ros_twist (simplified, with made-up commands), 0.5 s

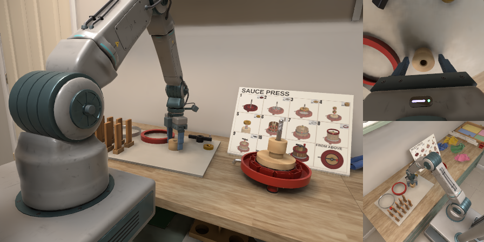R 574 20 33, 0 0 -100, -58 -81 0, 78. Base. Camera -193 -337 344, 89 38 -24, 41 -91 4

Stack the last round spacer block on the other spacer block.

twist: {linear: {x: 0.000, y: 0.000, z: 0.001}, angular: {x: 0.00, y: 0.00, z: 0.00}}
gripper: {position: 0.043}
cmd_vel: {linear: {x: 0.000, y: 0.000}, angular: {z: 0.000}}
